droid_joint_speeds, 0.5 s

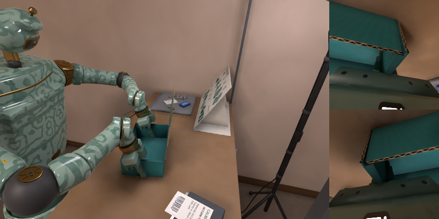R joints 94 22 -93 100 90 -97 108, 557 -58 18, 32 1 -95, -3 100 0, 9. L joints 81 44 -77 111 87 -103 100, 550 188 18, 33 1 -94, -3 100 0, 9. Torso joints 205. Base. Camera 694 -552 565, -10 88 -47, 99 11 0

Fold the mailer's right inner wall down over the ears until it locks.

[0.08, 0.00, 0.01, 0.07, 0.10, -0.07, 0.07, 1.00, 0.07, 0.04, 0.01, 0.07, 0.12, -0.08, 0.03, 0.96, 0.002, 0.000, 0.000, 0.000]
